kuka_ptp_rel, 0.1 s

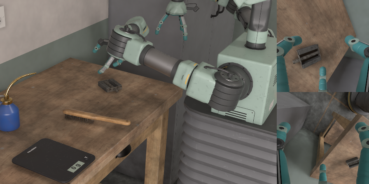R joints 113 59 -97 80 -129 132 64, 505 -442 189, 0 0 -100, 0 100 0, 142, tips 0 -82 147, 71 41 147, -71 41 147. L joints 102 2 -101 81 -143 86 56, 652 -72 131, 66 -4 -75, 75 -7 66, 102, tips 0 60 147, 50 -29 147, -51 -29 147. Torso joints 329. Camera -305 1418 847, 42 -80 -43, -87 -49 4

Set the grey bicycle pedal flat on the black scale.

L: PTP_REL {A1 -0.68, A2 -0.65, A3 0.77, A4 -2.45, A5 2.76, A6 -1.27, A7 -4.23}
L: GRIP(106.9)
